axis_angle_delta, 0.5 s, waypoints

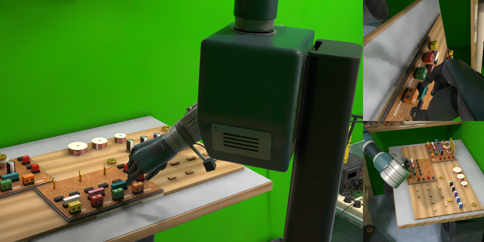R 352 -204 63, 50 -32 -81, 52 86 -2, 25, tips 16 19 124, 15 75 125, 6 44 74, -10 40 66, -21 39 59. Base. Camera -150 931 705, 31 -88 -36, -94 -35 4

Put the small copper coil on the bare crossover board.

position: 5.2 -7.3 2.5; rotation: 0.45 0.58 -0.67 11.4; gripper: 2.5; thumb: 0.0 0.0 0.0; index: 0.0 0.0 0.0; middle: 0.0 0.0 0.0; ring: 0.0 0.0 0.0; little: 0.1 0.0 -0.1
base: 0.0 0.0 0.0
